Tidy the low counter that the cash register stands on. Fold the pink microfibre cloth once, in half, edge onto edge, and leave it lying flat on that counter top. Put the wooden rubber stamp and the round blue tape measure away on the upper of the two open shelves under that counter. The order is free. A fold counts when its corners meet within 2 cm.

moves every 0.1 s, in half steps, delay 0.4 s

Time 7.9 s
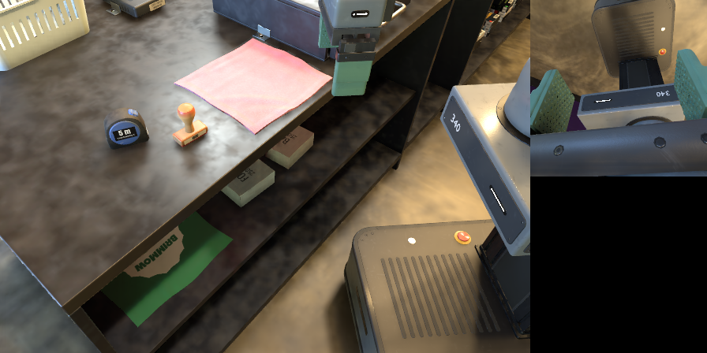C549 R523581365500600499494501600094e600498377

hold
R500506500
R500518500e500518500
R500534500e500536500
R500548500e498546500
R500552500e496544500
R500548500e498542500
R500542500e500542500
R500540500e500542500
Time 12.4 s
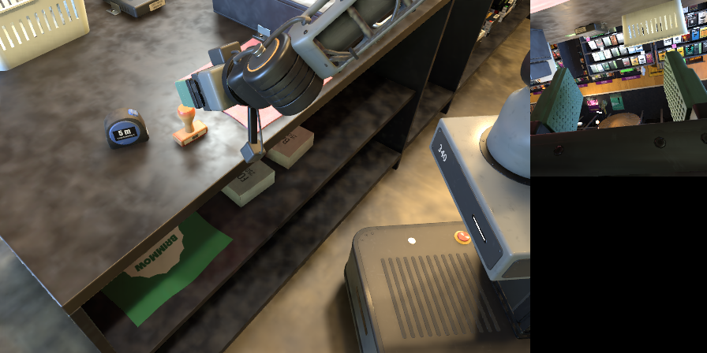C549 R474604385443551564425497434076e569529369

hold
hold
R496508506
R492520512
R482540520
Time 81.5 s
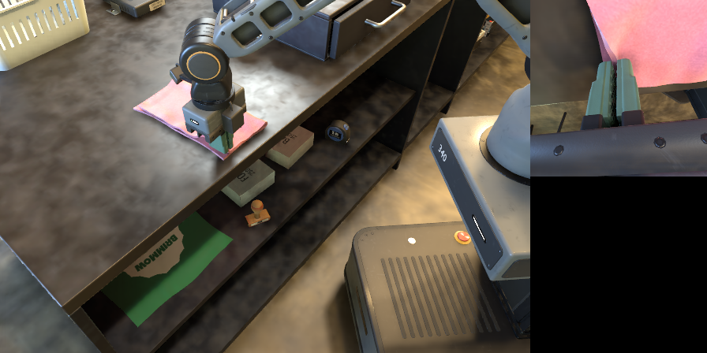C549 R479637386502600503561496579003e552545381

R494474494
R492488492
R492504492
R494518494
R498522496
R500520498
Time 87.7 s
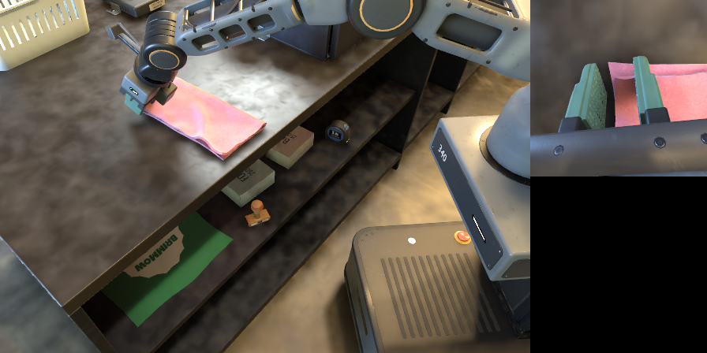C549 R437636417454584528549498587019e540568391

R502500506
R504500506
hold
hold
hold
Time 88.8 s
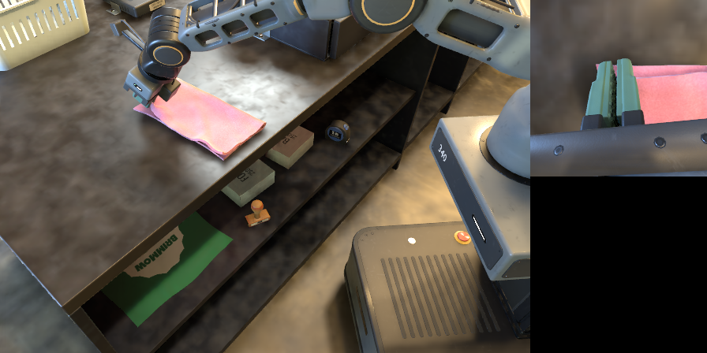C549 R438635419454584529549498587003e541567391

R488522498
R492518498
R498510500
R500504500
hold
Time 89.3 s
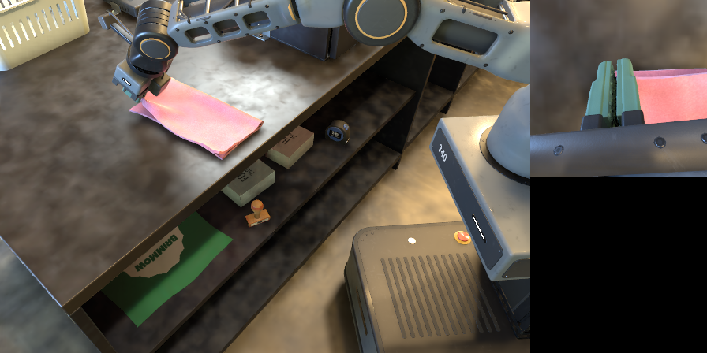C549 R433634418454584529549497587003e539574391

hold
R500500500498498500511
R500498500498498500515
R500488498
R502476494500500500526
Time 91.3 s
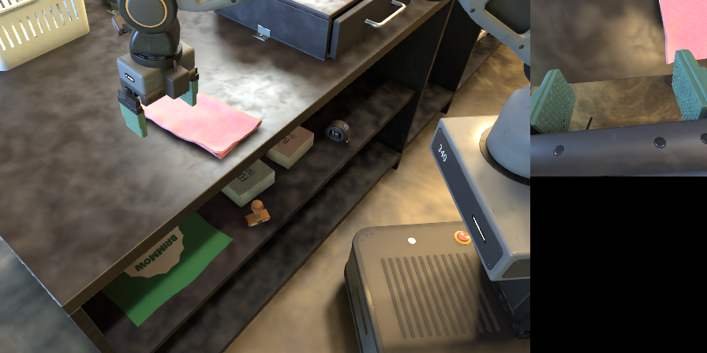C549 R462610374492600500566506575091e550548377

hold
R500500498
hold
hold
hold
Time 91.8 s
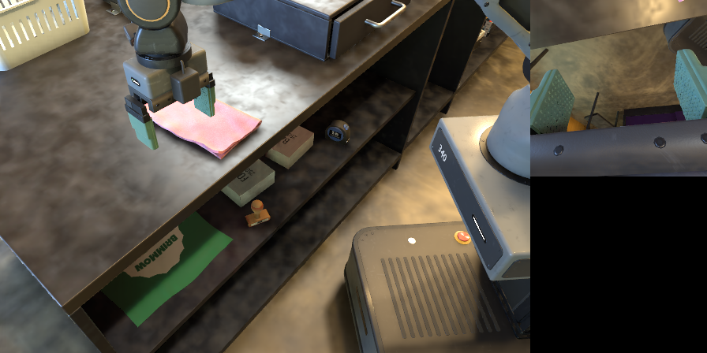C549 R467607366499600493570506571094e552546375

hold
hold
hold
hold
hold
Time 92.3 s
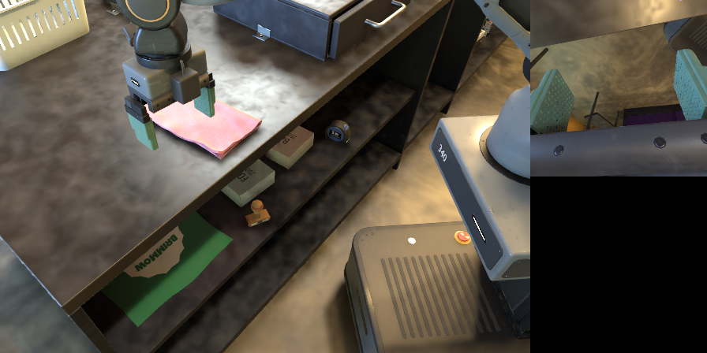C549 R467607366499600493570506571094e551546375

hold
hold
hold
hold
hold
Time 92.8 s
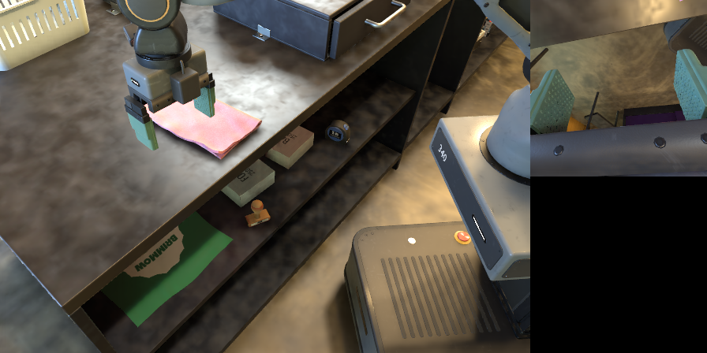C549 R467607366499600493570506571094e551546375

done
